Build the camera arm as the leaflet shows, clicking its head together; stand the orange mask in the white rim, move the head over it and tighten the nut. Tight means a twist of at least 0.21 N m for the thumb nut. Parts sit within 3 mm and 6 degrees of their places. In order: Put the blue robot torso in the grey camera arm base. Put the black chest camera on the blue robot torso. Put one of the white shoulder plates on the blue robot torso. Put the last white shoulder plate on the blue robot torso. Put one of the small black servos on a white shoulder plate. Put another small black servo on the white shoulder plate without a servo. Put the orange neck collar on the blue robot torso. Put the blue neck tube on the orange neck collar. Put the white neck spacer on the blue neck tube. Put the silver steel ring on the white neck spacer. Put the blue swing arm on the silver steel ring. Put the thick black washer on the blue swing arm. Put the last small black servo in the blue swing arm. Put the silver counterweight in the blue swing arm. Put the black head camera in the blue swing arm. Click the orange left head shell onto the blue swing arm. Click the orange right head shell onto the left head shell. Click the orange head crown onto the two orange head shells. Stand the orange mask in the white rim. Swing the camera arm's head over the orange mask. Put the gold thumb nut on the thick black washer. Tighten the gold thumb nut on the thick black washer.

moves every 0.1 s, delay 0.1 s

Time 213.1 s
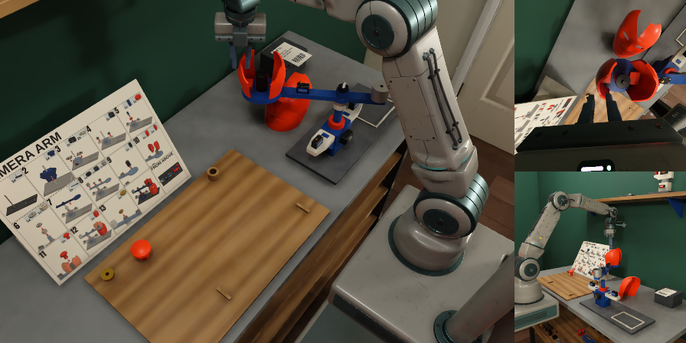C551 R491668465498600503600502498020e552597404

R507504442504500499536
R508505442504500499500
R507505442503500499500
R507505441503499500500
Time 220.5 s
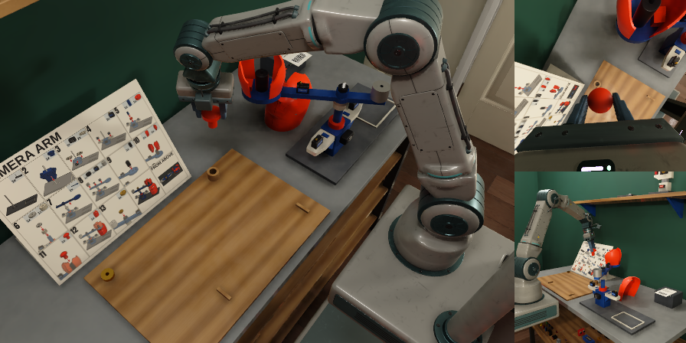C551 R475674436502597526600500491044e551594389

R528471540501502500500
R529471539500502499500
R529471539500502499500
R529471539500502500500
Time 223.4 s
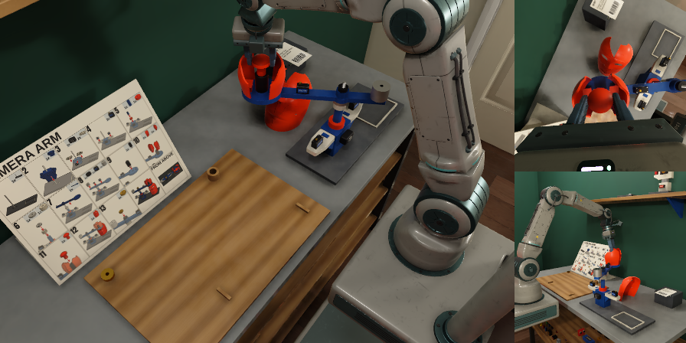C551 R503669473507596526599497484044e560592399

hold
R500502500
R501499500500500501500
R501497500
R501496500500500501500
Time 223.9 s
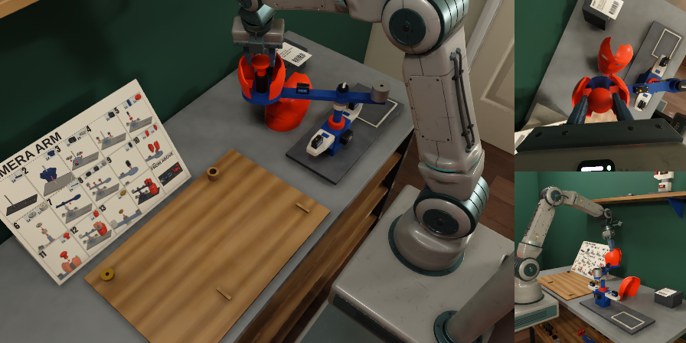C551 R503669473507596526599497484044e560592399

hold
hold
hold
R500501500
R500502500
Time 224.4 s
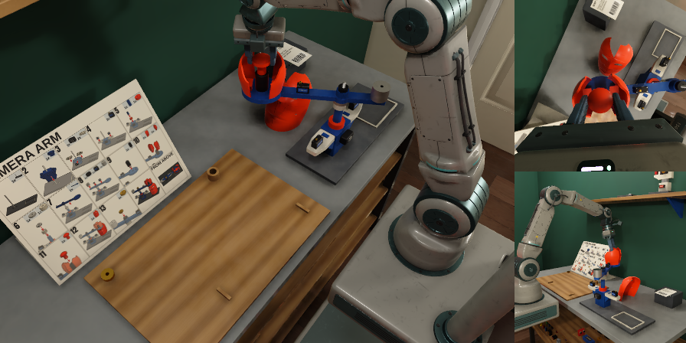C551 R503668473506596526599498484044e561591398

hold
R500500500500500500514
R500500500500500500511
hold
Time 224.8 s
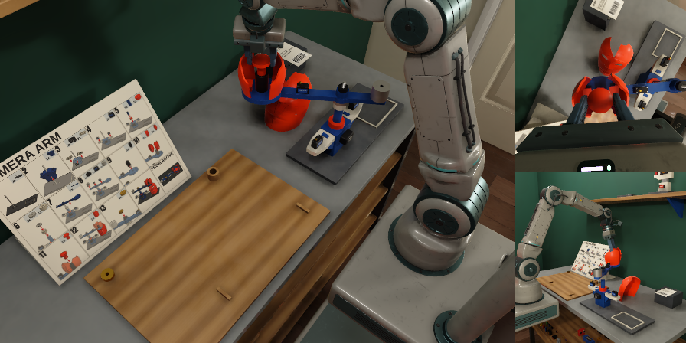C551 R503669473506596526599498484058e561591398

hold
hold
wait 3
R500489500
R501478502499501501500
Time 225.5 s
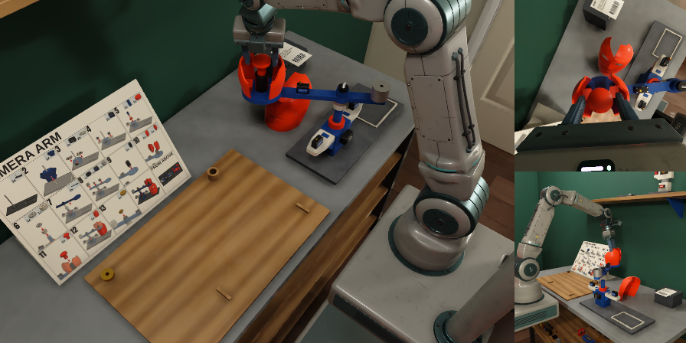C551 R503669473506596526599498484055e561591398

R506470510495503504500
R513473521491505507500
R519493532486508511500
R523516537482510513460
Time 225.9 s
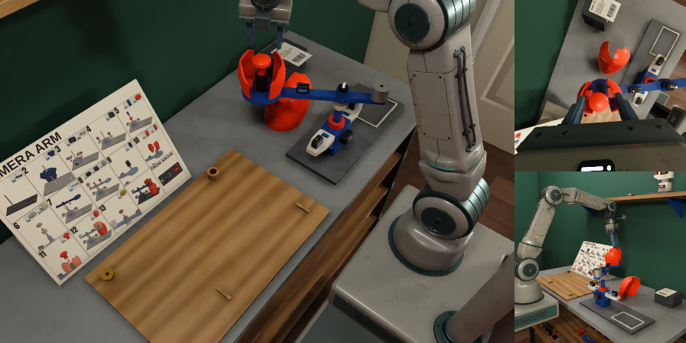C551 R506658478500598518598503480055e563591400

R524530539480512513460
R524533539480512512471
R524532539480511511500
R524532539480511510500
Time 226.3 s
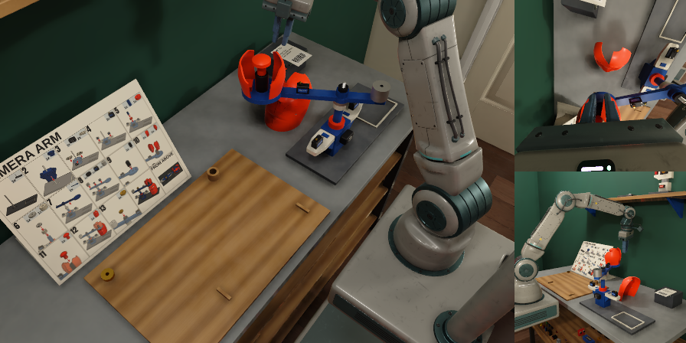C551 R516669493483598492592512462015e564598417

R524532539479511510500
R523533538479510509500
R520535536480509508500
R514540534481508507500
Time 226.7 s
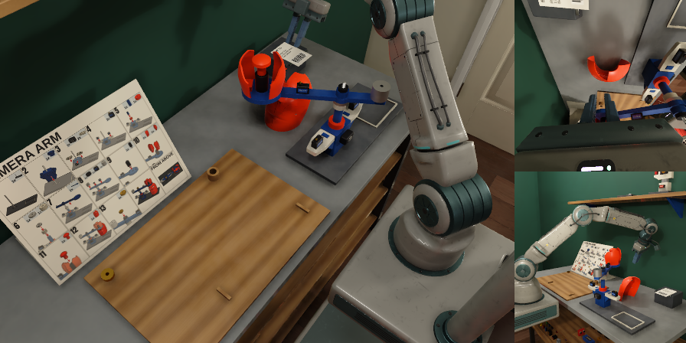C551 R526682509468589468583510446015e567615441

R505543526484507506500
R496545518487505504500
R486543509492503502500
R482542504496502501500
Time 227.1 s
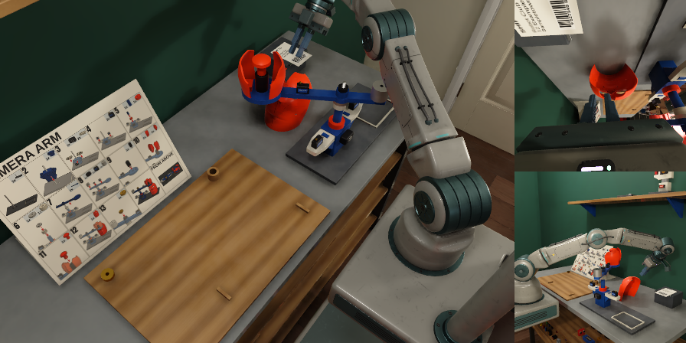C551 R527700519459578453578503437015e571642460

R482534501
R486524499
R492512499
R497504500
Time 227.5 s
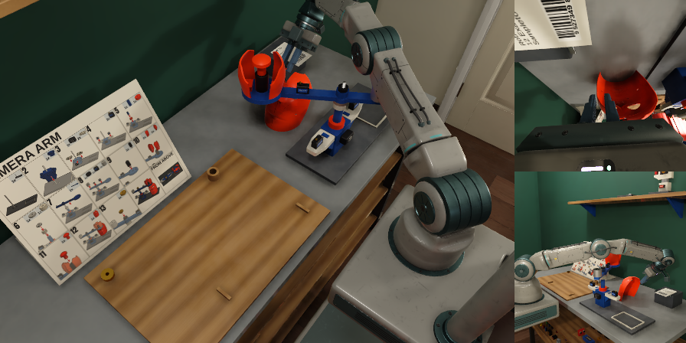C551 R521712519458577452577503436015e568655463

hold
hold
hold
R494508496500498500500
R488516492500497500500
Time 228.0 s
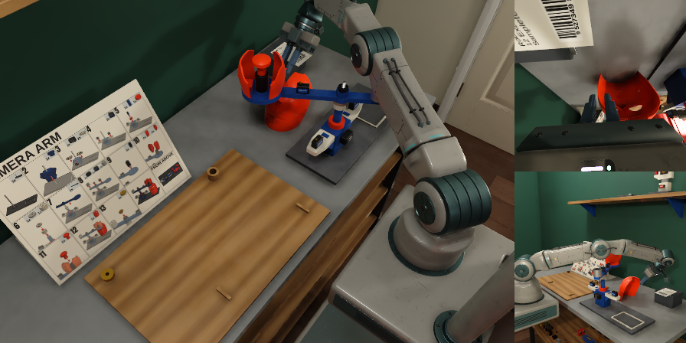C551 R520713519458577452577503436015e567655463

R485523488
R487523486
R490519487
R492514490
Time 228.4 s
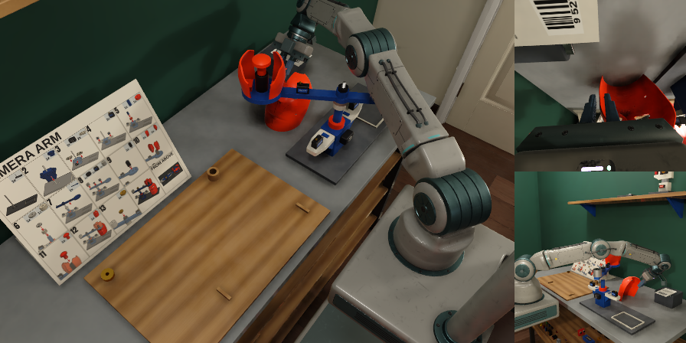C551 R515720515459577451579503438015e564655462

R496507495
hold
hold
R500500501500500500485
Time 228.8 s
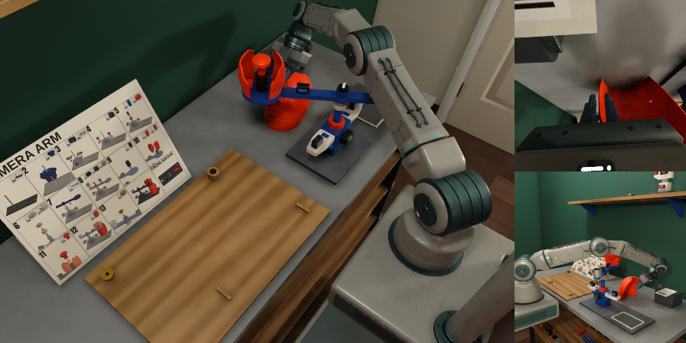C551 R513724512459577451579503438015e563654461

hold
hold
hold
R500499500
R500494500
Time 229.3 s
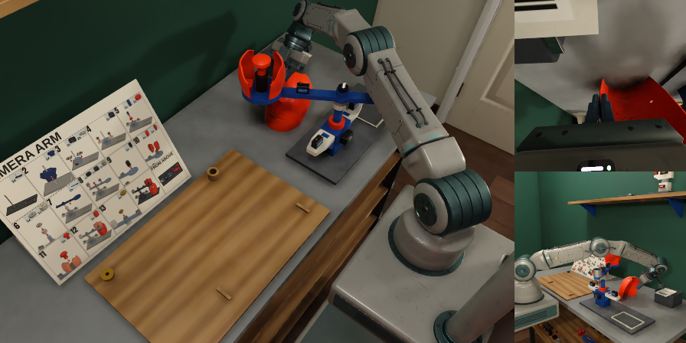C551 R513724513459577451579503438003e563654461

R500486500
R500477499
R500473499
R500475500
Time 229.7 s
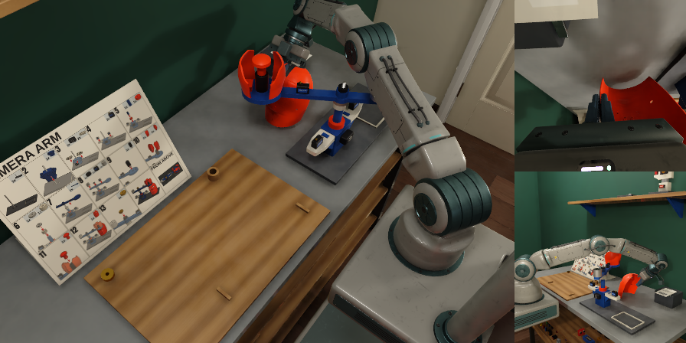C551 R513718513459577451579503438003e563651461

R500482500
R500491500
hold
hold
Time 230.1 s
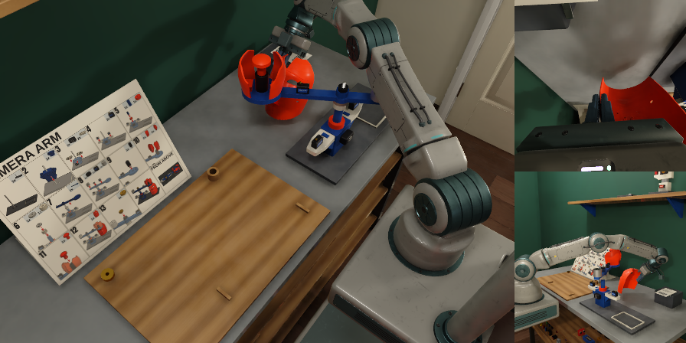C551 R513712513459577451579503438003e563648460

R502489500501499499500
R505478499504497498500
R513467498512491496500
R522464496519484493500
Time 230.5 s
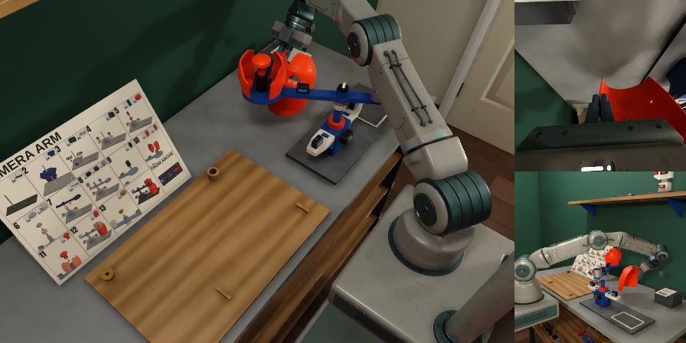C551 R515706512461579453580504441003e563645459

R529462495522478491500
R534464494521475490500
R536468493518471491500
R539472492515469492500
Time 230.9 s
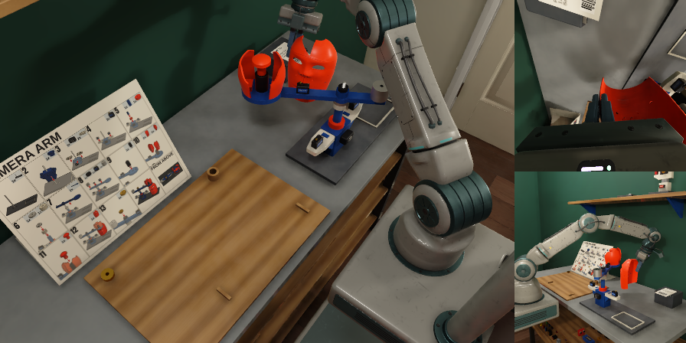C551 R526692510484594470595507470003e563625447

R540479490510467494500
R541486489505465495500
R542493489501465496500
R541499488497465495500
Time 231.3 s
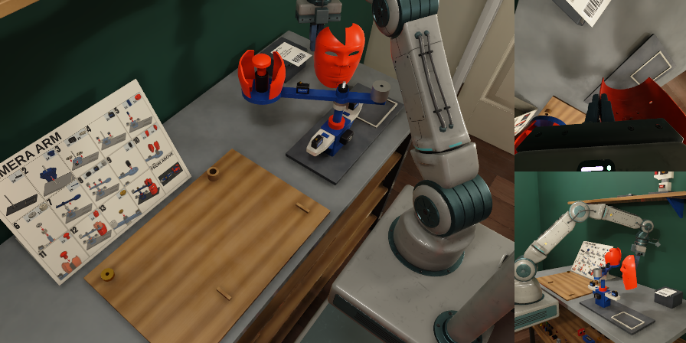C551 R543684506503598480598501518003e566611437

R540506487492467493500
R539514487487469490500
R536524488482472487500
R532531489480475485500
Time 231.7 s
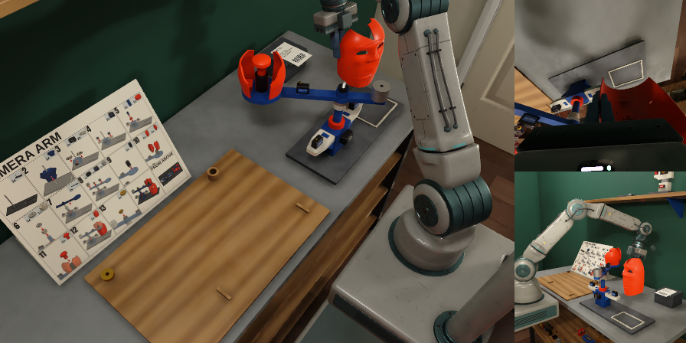C551 R559688501523594473580497559003e570608435

R526537490481481486500
R520541492484486489500
R514542495489491493500
R507540497494495496500
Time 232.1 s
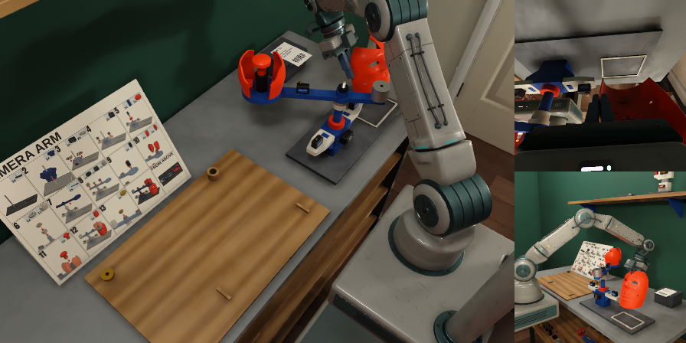C551 R569703497546579460563503578003e566619444

R503533498498498498500
R501525499
R500514500
hold
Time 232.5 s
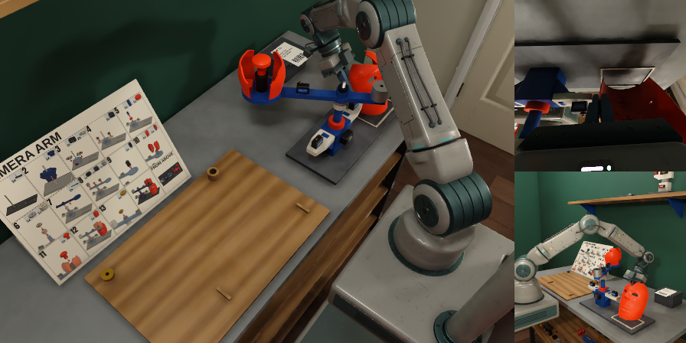C551 R570715497549577459560504580003e563626448

hold
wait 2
R502500501500499499500
R503502501500498499500
R502504501
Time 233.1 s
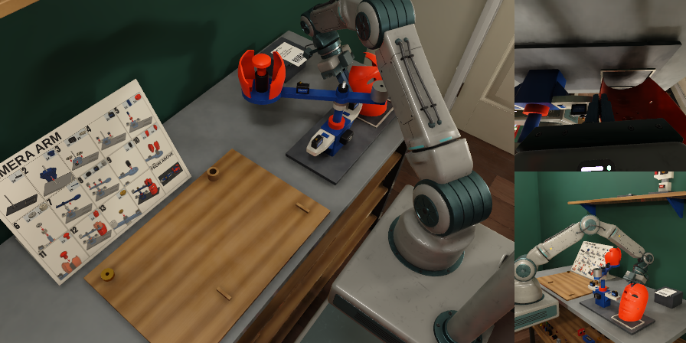C551 R570716497549577459560504580003e563627449

R501505500
R500506500
R500507500
R500507500
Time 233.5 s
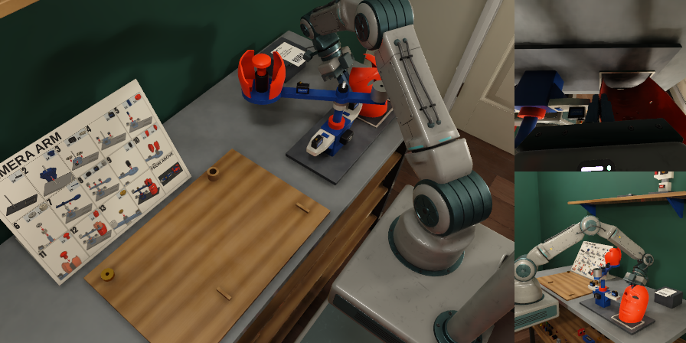C551 R571718497550576460559504581003e563627449

R500506500
hold
R500501500
hold
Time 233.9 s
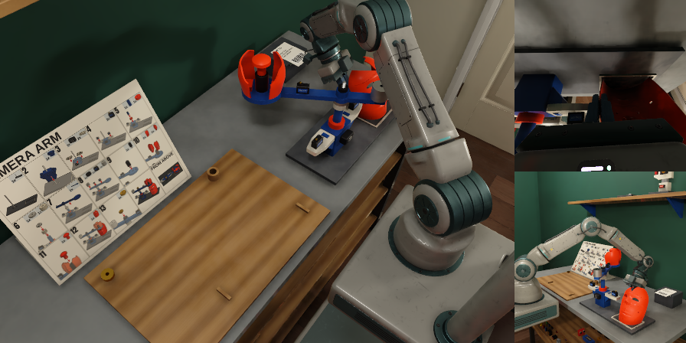C551 R571720497551576460559503581003e562629450

hold
R500500500500500500515
R500500500500500500510
hold
hold
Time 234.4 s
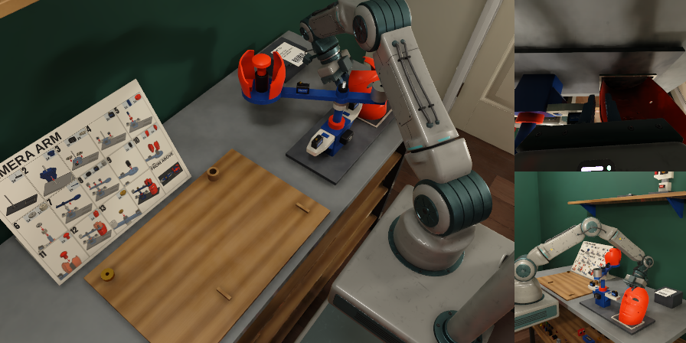C551 R571720497551576459559504581015e562629450

hold
hold
R497496502
R492488506
R487480510
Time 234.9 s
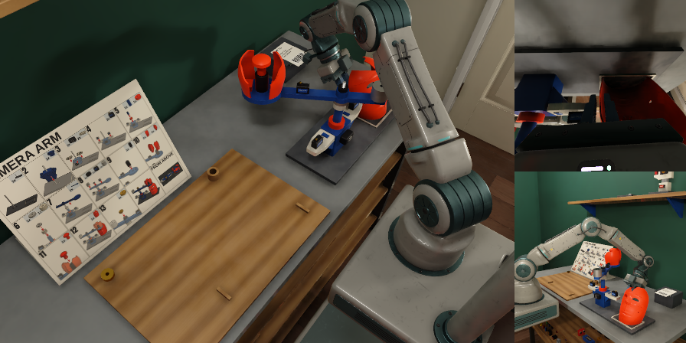C551 R570719498551576459559504581013e562629450

R483475513
R483475513
R485479511
R490486507
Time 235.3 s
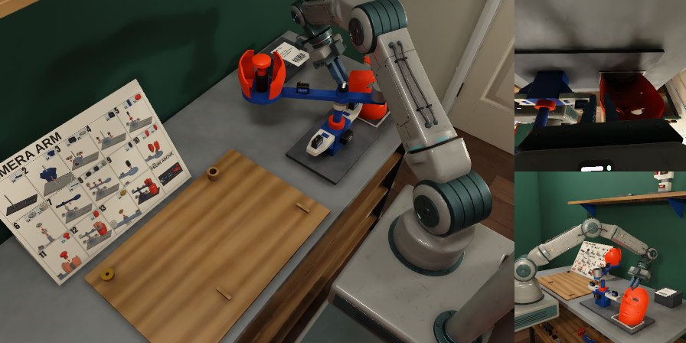C551 R564710503551576460559503581013e561630450

R496493504
hold
hold
hold
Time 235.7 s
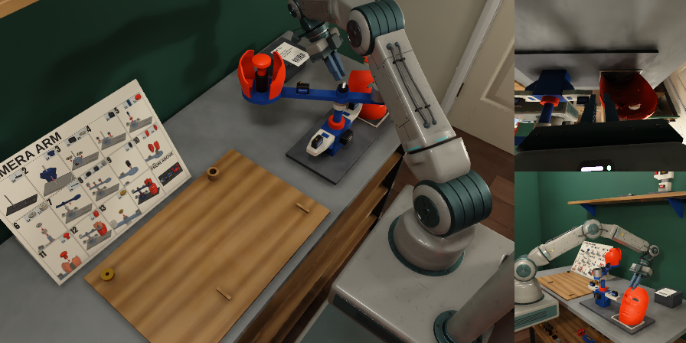C551 R562707504551576460559504581013e560632451

R498490499500499501500
R494479497501499503500
R483468490503497509500
R472464484504495515540
R464461479505493519540
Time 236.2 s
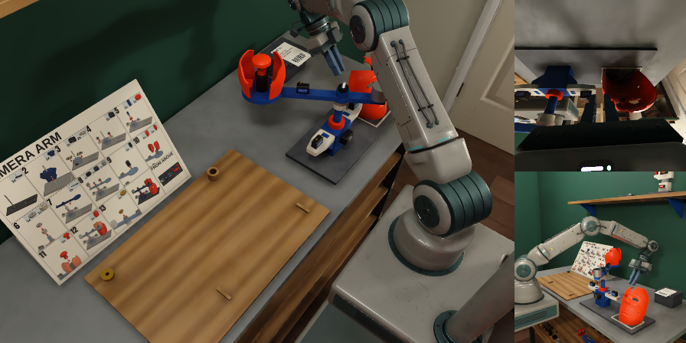C551 R559700503547579462557505582013e561626447

R462460478506493520534
R461460478507492520500
R460459478507492520500
R460459478508492519500
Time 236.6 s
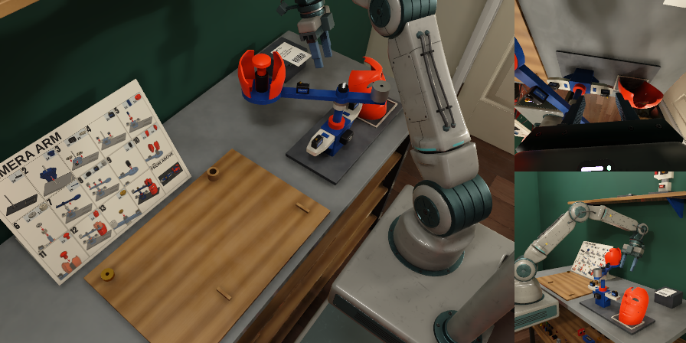C551 R544684494527592473546512588056e565609434

R460459479508492519500
R460459478509492519500
R460458479509491519500
R460458478510491518500
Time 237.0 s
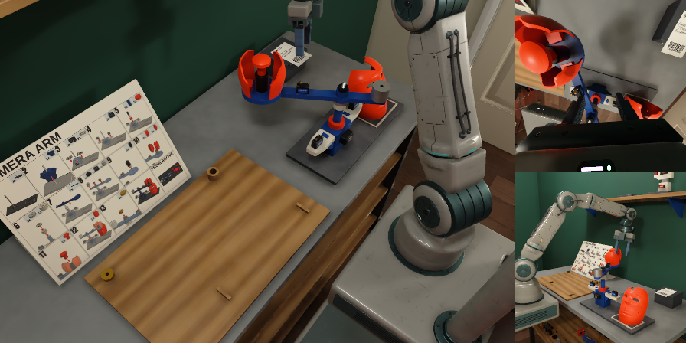C551 R527668486504599487532511594056e571597420

R460460479510492518500
R459474478510493516500
R461490480508494513500
R470506485505496507500
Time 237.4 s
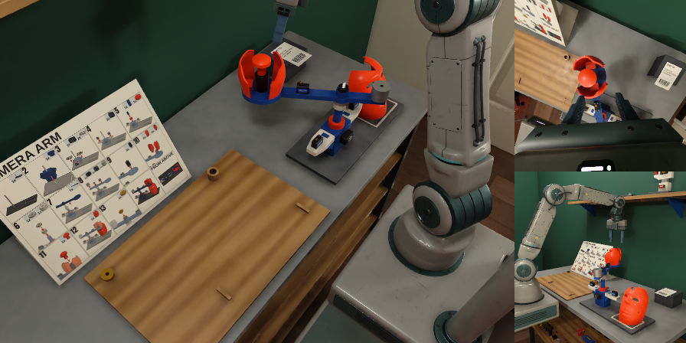C551 R511653477481598500519503598056e575590407

R482513493
R492511497500500501500
hold
hold
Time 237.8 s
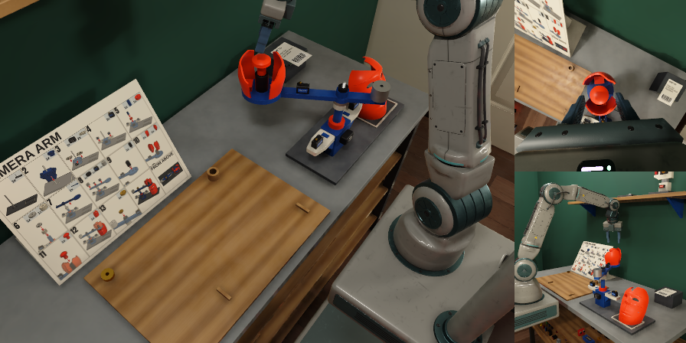C551 R502656473475597504515500599056e574590405

R501500500
hold
R500504500
R501510499
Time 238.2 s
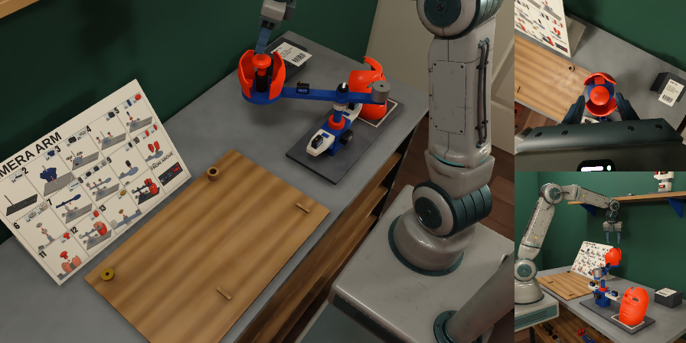C551 R502656473474597504515500599056e574589405

R501516498500499500500
R501518498
R500517499
R500516500
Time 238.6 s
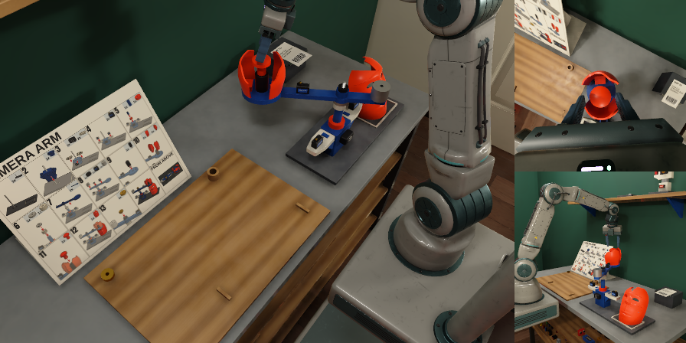C551 R503662472474597504514500599056e574590405

R500515500
R501514500
R500511500
R500505500
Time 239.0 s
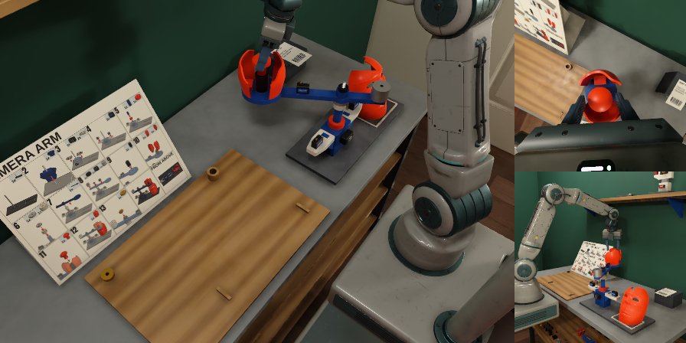C551 R503668472474597504514500599056e574590406

hold
hold
R500500500500500500497
R500500500
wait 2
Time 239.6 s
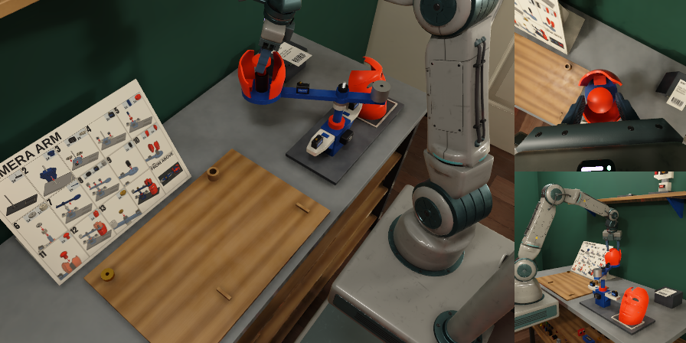C551 R502669472474597504514500599056e574590406

hold
R500500500500500500497
hold
R500500500500500500497
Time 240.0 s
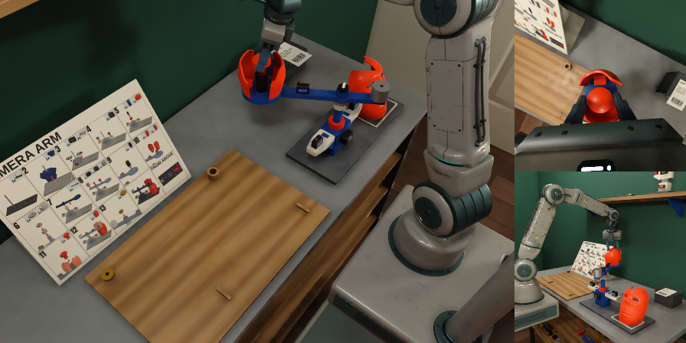C551 R502669472474597504514500599050e574590406

hold
R500500500500500500497
hold
R500500500500500500497
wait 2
R501500502500501500500
R501500505500503500500
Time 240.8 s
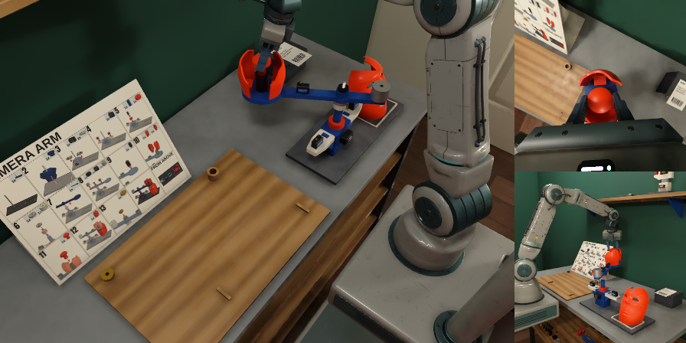C551 R502669472474597504514500599045e574590406

R501500508500505500500
R502500510500506500500
R503500513500507500500
R504500515500508500500
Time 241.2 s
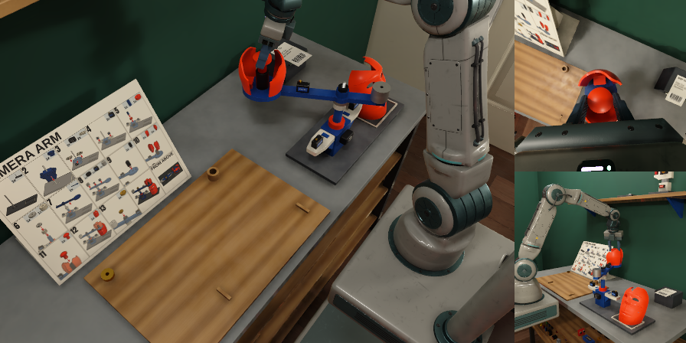C551 R503669475475597505521500598045e573591407

R504500517500509500500
R505500517500510499500
R506500519500511499500
R508501520500512500500
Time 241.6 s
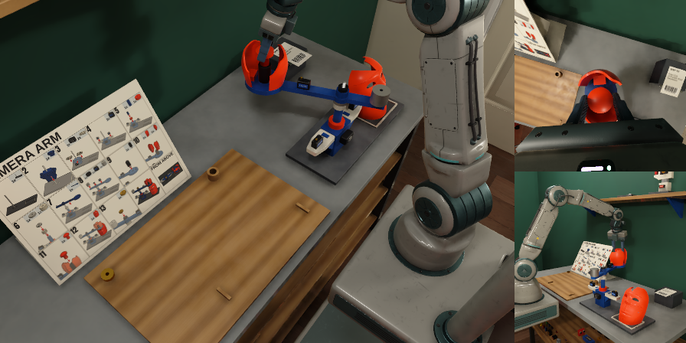C551 R505669482476597508534500594045e572592410

R509501521501512500500
R511500522501513500500
R512500522500514500500
R514500523500515500500
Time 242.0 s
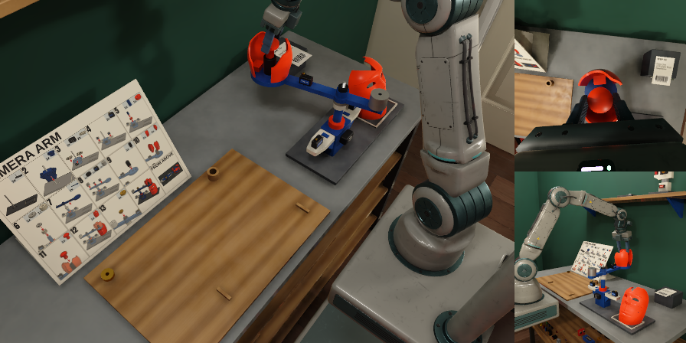C551 R509669491478597513550500587045e571593412

R516501523500515500500
R518500522500515500500
R520501522500516500500
R521501522500516499500
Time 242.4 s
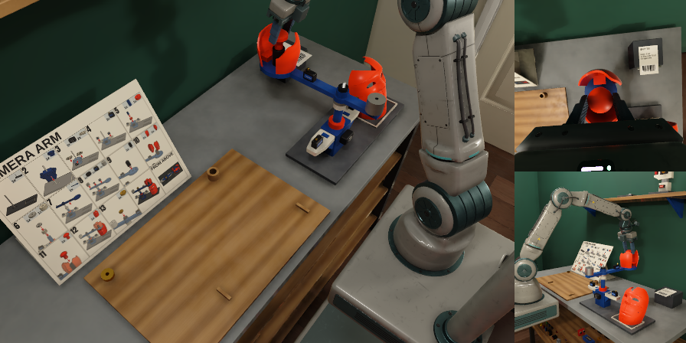C551 R515669500480597517567501574045e571595415

R523501521500517499500e503503507
R524501519500517500500
R526500518501517500500
R527500517501517499500
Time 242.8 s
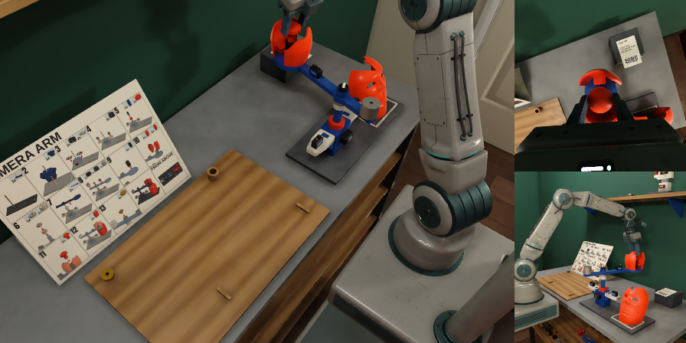C551 R525669508485597521583501556045e572596418

R528501515500518499500
R530501514500518500500
R531501512500518500500
R530500509500518500500
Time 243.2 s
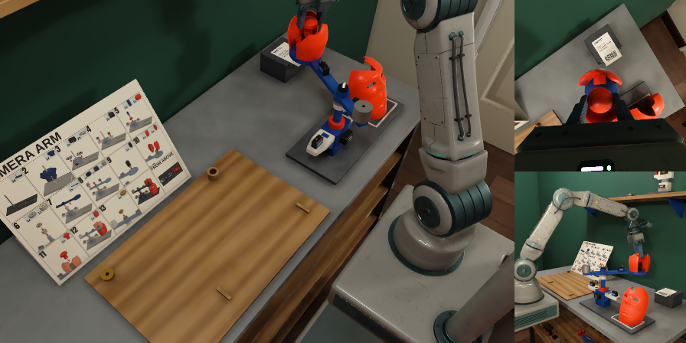C551 R537669514491597524594500533045e572596419

R530500507500517500500
R531500506500517500500
R532500504500517499500
R531501502500517499500
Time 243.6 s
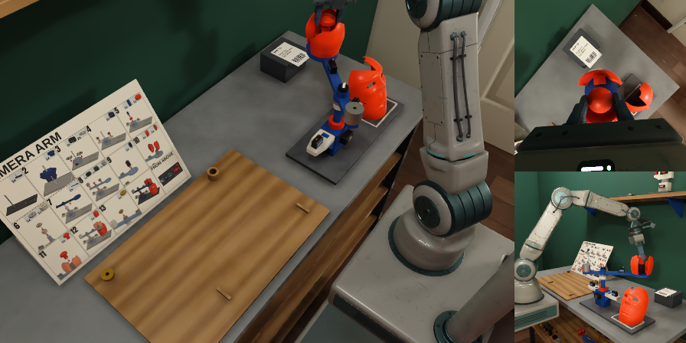C551 R549669517497597526600501509045e574596419

R530501500500517499500
R530501498500516500500
R529500497500516500500
R528500495500515500500
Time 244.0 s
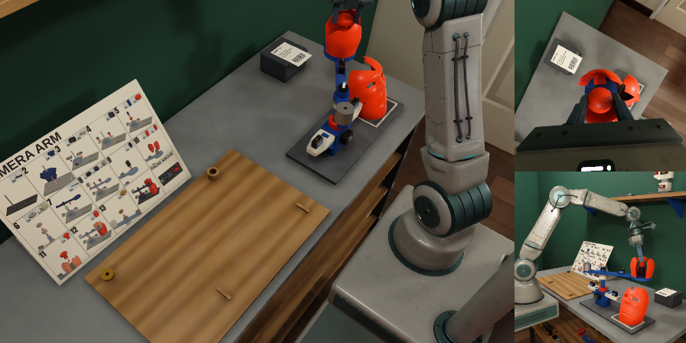C551 R561669516503597526599501486045e576595417

R526500494500515499500
R525501493499514499500
R523501492499514500500
R522500491500513500500
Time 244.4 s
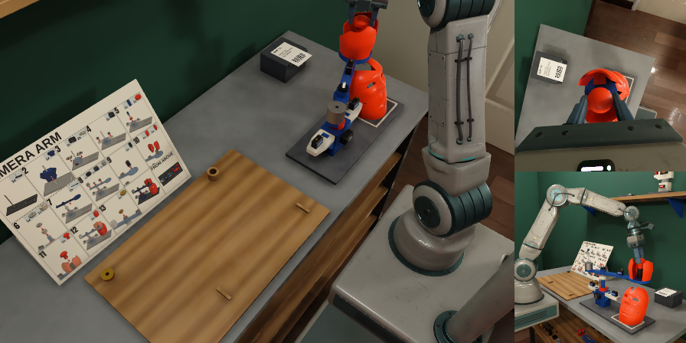C551 R572669514509597524594500466045e577593415

R520500491500512500500
R518500491500511499500
R517501491500510500500
R515500491500509500500
